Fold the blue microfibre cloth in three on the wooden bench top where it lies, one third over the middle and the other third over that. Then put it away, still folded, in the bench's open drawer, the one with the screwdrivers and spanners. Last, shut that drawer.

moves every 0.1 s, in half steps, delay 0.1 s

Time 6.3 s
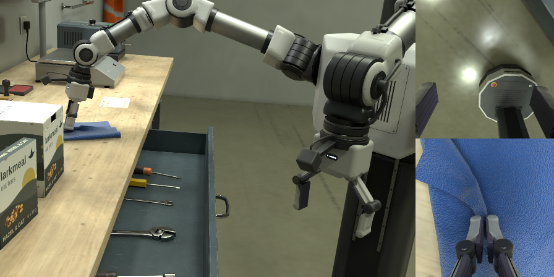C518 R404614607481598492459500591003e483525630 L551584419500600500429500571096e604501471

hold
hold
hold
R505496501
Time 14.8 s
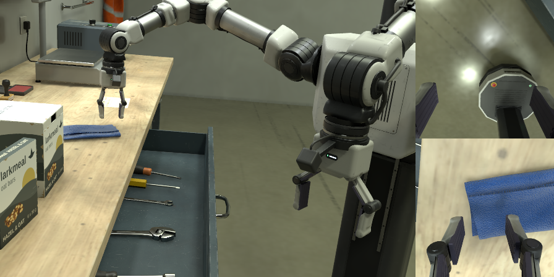C518 R434606616499600498406498466046e495524661 L551584419500600500429500571096e604501471

hold
R505498501
hold
hold
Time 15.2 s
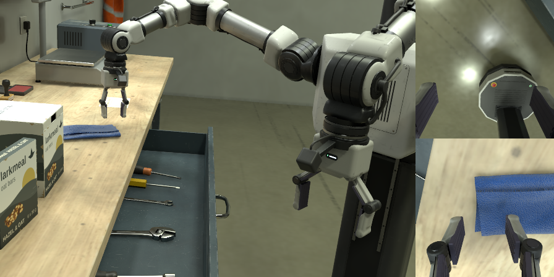C518 R435606618500600500409500458046e495525663 L551584419500600500429500571096e604501471

hold
R504516502
R504534502
R504546502
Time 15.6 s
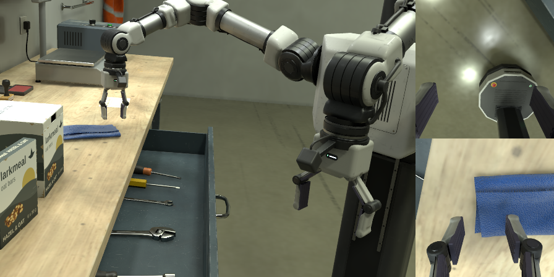C518 R435608618500600500409500459046e495526663 L551584419500600500429500571096e604501471

R504546502
R504544502
R504538502
R504522502
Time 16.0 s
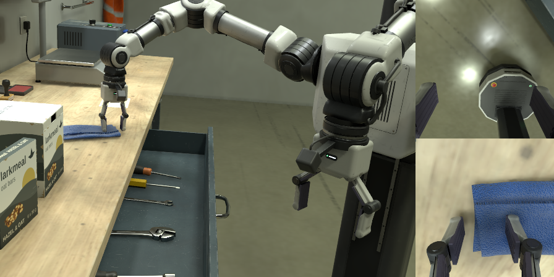C518 R435618618500600500409500459046e493527660 L551584419500600500429500571096e604501471

hold
hold
hold
R507508503501500497460
